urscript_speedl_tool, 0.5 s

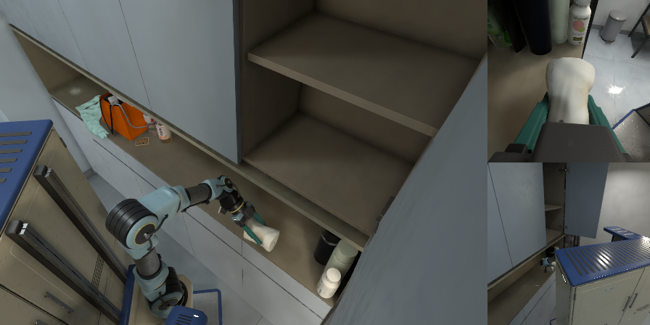R 65 1006 536, 61 69 -39, -53 -1 -85, 49. Camera 1113, 0 75 67, 100 0 0

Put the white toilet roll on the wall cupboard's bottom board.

speedl(in_tool([0.182, 0.113, 0.066, 0.10, -0.17, -0.14]), a=5)
rq_move(111)
